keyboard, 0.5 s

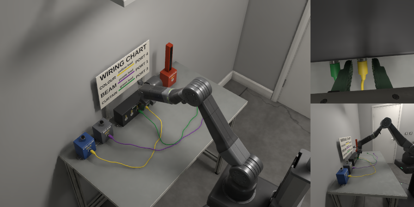R -40 1516 1338, -20 97 17, 65 0 76, 32. Camera 1571, 1 74 67, 100 -1 0

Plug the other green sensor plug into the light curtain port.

> d18 r26 s9 z4
